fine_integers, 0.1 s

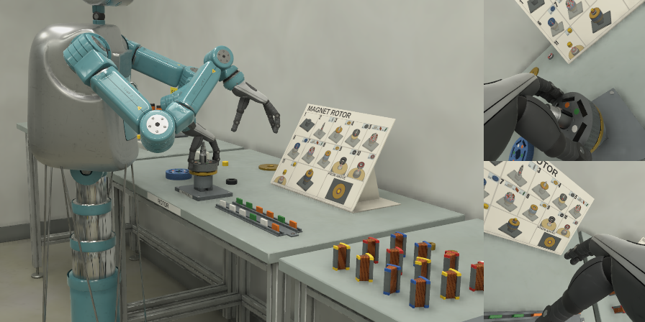R 513 -198 239, 0 0 -100, 100 0 0, 96, tips 15 -12 123, 21 106 124, 4 106 125. L 359 -22 97, -2 2 -100, -75 -66 0, 85, tips 15 3 124, 22 -97 125, 4 -97 126. Base. Camera 430 -2204 551, 2 98 -20, 100 -2 1
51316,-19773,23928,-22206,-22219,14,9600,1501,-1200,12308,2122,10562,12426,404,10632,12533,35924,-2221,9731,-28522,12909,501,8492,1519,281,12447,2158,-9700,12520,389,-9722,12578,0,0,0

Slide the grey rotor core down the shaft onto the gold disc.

51305,-19784,23958,-22208,-22223,6,9600,1500,-1198,12309,2123,10560,12426,403,10630,12534,35935,-2230,9603,-28588,12790,506,7006,1647,-3629,12237,2033,-7121,12544,442,-8195,12534,4,-16,1
